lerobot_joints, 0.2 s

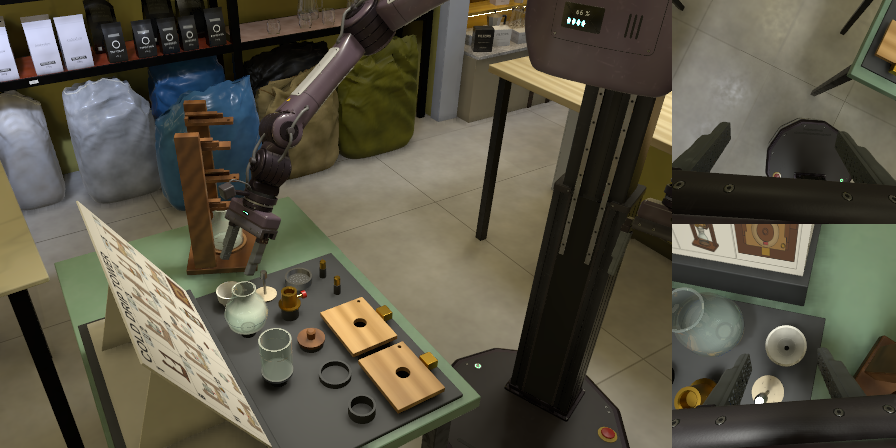R joints 8 56 -34 65 -25 -10 67, 494 -509 97, 51 -3 -86, -7 -100 0, 69. L joints -55 23 -14 144 18 -67 9, 255 198 255, 34 -1 -94, 0 -100 1, 110. Torso joints 898. Base. Camera 1144 289 866, -64 -53 -56, -63 77 0
{"right_j1.pos": 8.5, "right_j2.pos": 56.5, "right_j3.pos": -33.9, "right_j4.pos": 64.5, "right_j5.pos": -25.0, "right_j6.pos": -10.0, "right_j7.pos": 67.0, "right_grip.pos": 63, "left_j1.pos": -54.8, "left_j2.pos": 23.1, "left_j3.pos": -13.8, "left_j4.pos": 144.1, "left_j5.pos": 18.3, "left_j6.pos": -66.9, "left_j7.pos": 8.7, "left_grip.pos": 100, "t1.pos": 898.0, "forward.pos": 0.0, "left.pos": 0.0, "turn_left.pos": 0.0}

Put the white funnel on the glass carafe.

{"right_j1.pos": 12.5, "right_j2.pos": 53.7, "right_j3.pos": -35.5, "right_j4.pos": 59.0, "right_j5.pos": -26.2, "right_j6.pos": -8.9, "right_j7.pos": 63.7, "right_grip.pos": 63, "left_j1.pos": -54.8, "left_j2.pos": 23.1, "left_j3.pos": -13.8, "left_j4.pos": 144.1, "left_j5.pos": 18.4, "left_j6.pos": -66.9, "left_j7.pos": 8.7, "left_grip.pos": 100, "t1.pos": 898.0, "forward.pos": 0.2, "left.pos": -0.1, "turn_left.pos": 0.0}
